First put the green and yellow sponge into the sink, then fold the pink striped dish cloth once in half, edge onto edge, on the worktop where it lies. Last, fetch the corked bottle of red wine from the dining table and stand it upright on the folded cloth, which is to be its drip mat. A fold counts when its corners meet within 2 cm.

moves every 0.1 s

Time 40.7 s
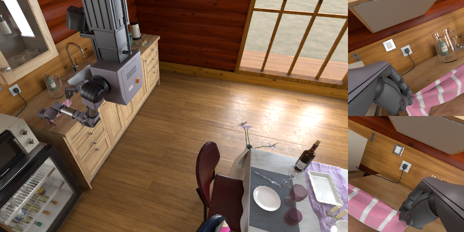C542 R269773617456589488412460525000t514537624i521549625m505549626r489547621l472549610e385739585 L251774558475588540585540465000t514463624i521451625m505452625r489453622l472452610e361740509

hold
hold
R492492503500500498500 L492491503498499499500
R483483506500501497500 L483483506496499498500
R475478510501501497500 L475478509496498499500
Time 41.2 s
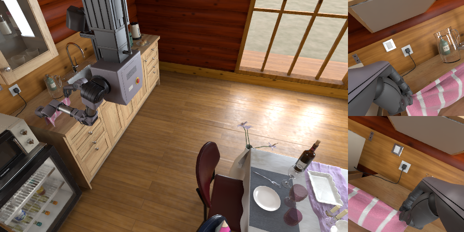C542 R264769618458590488411462526000t514537624i521549625m505549626r489547621l472549610e382737586 L246769559476590537586538465000t514463624i521451625m505452625r489453622l472452610e358738511

R474481510502501496500 L474481509495498499500
R473487510504502496500 L473487509494498500500
R471491510506503497500 L470491510494498501500
R470496510507503497500 L470495510494498502500
R470498511508503497500 L471498510494498502500
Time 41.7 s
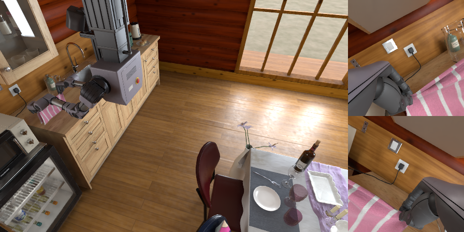C542 R250764624464593497410466526000t514537624i521549625m505549626r489547621l472549610e367724591 L232764564474593527587535464000t514463624i521451625m505452625r489453622l472452610e343727517

R473499511507502498500 L473499509494498502500
R478499508506502499500 L477499506495498502500
R489500505 L487500503
hold
hold
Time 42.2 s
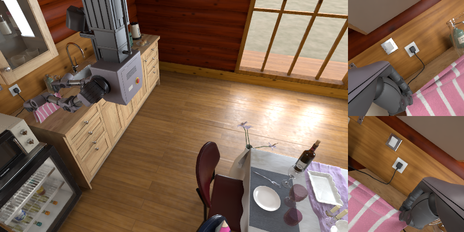C542 R242764626465594504410465526000t514537624i521549625m505549626r489547621l472549610e356711594 L224764567472594521587534464000t514463624i521451625m505452625r489453622l472452610e333715520

hold
R500501502
hold
hold
hold
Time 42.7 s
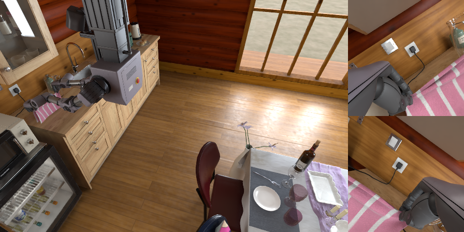C542 R242764626465594504410465526000t514537624i521549625m505549626r489547621l472549610e356711595 L224764567472593521587535464000t514463624i521451625m505452625r489453622l472452610e334715520

hold
hold
hold
hold
hold
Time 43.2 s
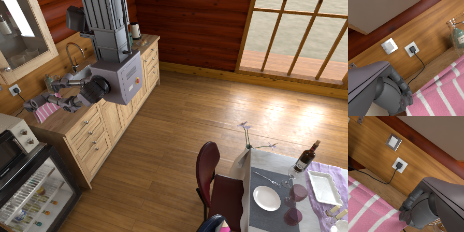C542 R242764626465594504410465526000t514537624i521549625m505549626r489547621l472549610e356711595 L224764567472593522587535464000t514463624i521451625m505452625r489453622l472452610e334715520

hold
hold
hold
hold
hold
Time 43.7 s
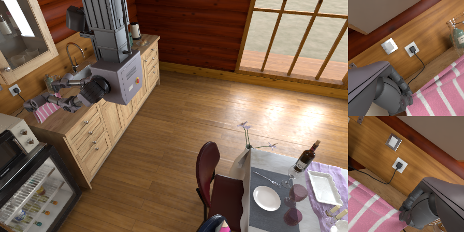C542 R242764626465594504410465526000t514537624i521549625m505549626r489547621l472549610e356711595 L224764567472593522587535464000t514463624i521451625m505452625r489453622l472452610e334715520

hold
hold
hold
hold
hold
hold
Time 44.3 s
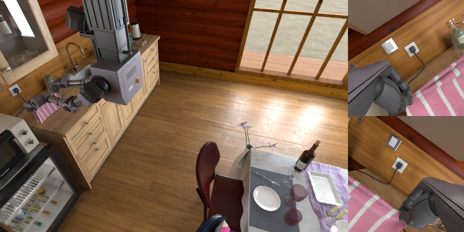C542 R242764626465594504410465526000t514537624i521549625m505549626r489547621l472549610e356711595 L224764567472593522587535464000t514463624i521451625m505452625r489453622l472452610e334715520

hold
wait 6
R507510499 L506510496
R513519497 L512519494
R519526495 L518526492
R520524495499499500500 L519524492501500500500
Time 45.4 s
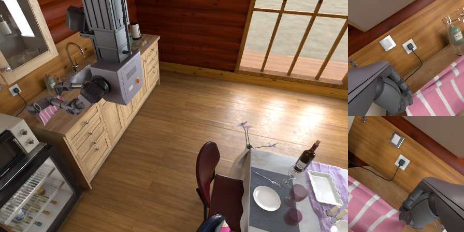C542 R247771625465594504410465526000t514537624i521549625m505549626r489547621l472549610e360717593 L229771565472593522587535464000t514463624i521451625m505452625r489453622l472452610e337720519

R522522494497499501500 L521522491503501500500
R527521493495498502500 L526522489504501499500
R532521491495498503500 L530521487505502499500
R534518491495498504500 L532518487505502500500
R534517490495497505500 L533517486506502502500
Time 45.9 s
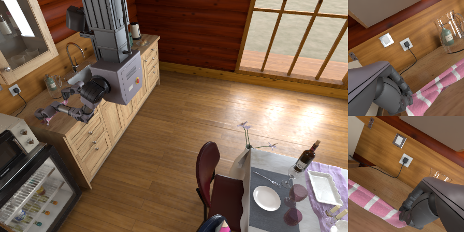C542 R261780620460592496411463526000t514537624i521549625m505549626r489547621l472549610e374731588 L243780560473592529586537465000t514463624i521451625m505452625r489453622l472452610e351733514

R535518490496497506500 L534518486506502503500
R535518489497498507500 L534518486506502503500
R535517489497498507500 L534517486506502504500
R536516489497497508500 L535517486506502505500
R536516490498497508500 L535517487506502505500
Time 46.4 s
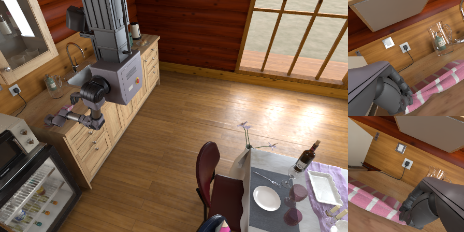C542 R278788614450586489415453524000t514537624i521549625m505549626r489547621l472549610e393743583 L260789554467586540582547466000t514463624i521451625m505452625r489453622l472452610e370744507

R535516490498498508500 L534516487505502505500
R534516490498498508500 L533516486505502505500
R531514491498498507500 L529514488505502505500
R524510493499498505500 L523511491504501504500
R514506496499499503500 L513505494503501502500
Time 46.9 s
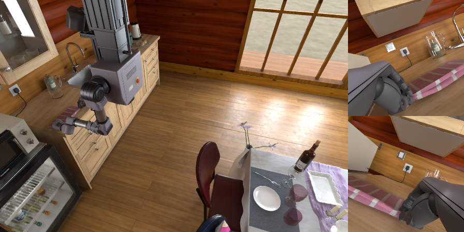C542 R292795609441580485420445523000t514537624i521549625m505549626r489547621l472549610e410748581 L274795549462580547577555468000t514463624i521451625m505452625r489453622l472452610e384748498

hold
hold
L500500499
hold
hold
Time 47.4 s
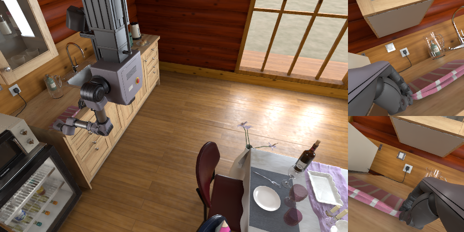C542 R292795609441579485420444523000t514537624i521549625m505549626r489547621l472549610e412749582 L274795549462579548577556468000t514463624i521451625m505452625r489453622l472452610e385749497

L502501498501500501500
L505502497502501502500
L508504496502501503500
L508503496503501503500
L506502498503501502500
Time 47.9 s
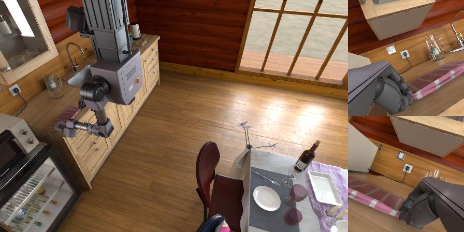C542 R292795609441579485420444523000t514537624i521549625m505549626r489547621l472549610e412749582 L277796548460576551574560469000t514463624i521451625m505452625r489453622l472452610e387749494

L503501498
hold
hold
Rt508547470i498473485m500485491 L502500499495502493500t508455472i498528484m500513493l500499500
R501499500t505533483i499486493m500495495r499508502l499506501 L503500499489504485500t505468484i499515492m500503497r499493501l499497500
